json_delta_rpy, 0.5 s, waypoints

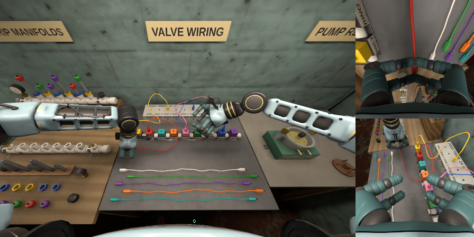R 440 -66 207, 11 79 -60, 99 -16 -3, 39, tips 19 -28 112, 19 27 112, -19 27 112, -19 -28 112. L 384 225 74, -8 25 -96, -99 -9 6, 0, tips 19 7 107, 19 -7 107, -19 -4 107, -19 4 107. Base. Head 0 49. Camera 132 0 589, 66 0 -75, 0 -100 0

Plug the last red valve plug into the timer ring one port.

{"right": {"position": {"x": 3.1, "y": 43.7, "z": 15.4}, "rotation": {"roll": 16.4, "pitch": -2.4, "yaw": 4.4}, "thumb": {"thumb_x": 0.0, "thumb_y": -0.2, "thumb_z": 0.1}, "index": {"index_x": 0.0, "index_y": 0.7, "index_z": 0.5}, "middle": {"middle_x": 0.0, "middle_y": -0.2, "middle_z": 0.1}, "ring": {"ring_x": 0.0, "ring_y": -0.3, "ring_z": 0.1}}, "left": {"position": {"x": 18.9, "y": -30.7, "z": 47.3}, "rotation": {"roll": -24.0, "pitch": 1.1, "yaw": -7.0}, "thumb": {"thumb_x": 0.0, "thumb_y": -14.9, "thumb_z": -15.0}, "index": {"index_x": 0.0, "index_y": 21.9, "index_z": -25.0}, "middle": {"middle_x": 0.0, "middle_y": 21.9, "middle_z": -25.0}, "ring": {"ring_x": 0.0, "ring_y": -21.8, "ring_z": -24.9}}}
